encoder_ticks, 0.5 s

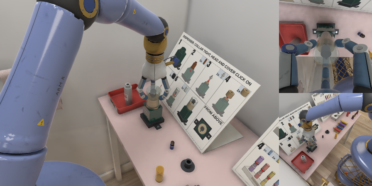R joints -46 40 -9 84 7 57 147, 470 342 140, 0 0 -100, -37 -93 0, 48, tips 0 -32 145, 29 17 146, -27 16 145. Torso joints 504. Base. Camera 223 -201 641, 26 72 -64, 94 -34 -1
1525,2505,1942,2999,2129,2695,3715,48,0,-32,145,29,17,146,-27,16,145,504,0,0,2048

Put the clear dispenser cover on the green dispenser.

1524,2507,1942,3002,2130,2690,3715,34,0,-5,133,-3,-7,126,5,-1,127,504,0,0,2048
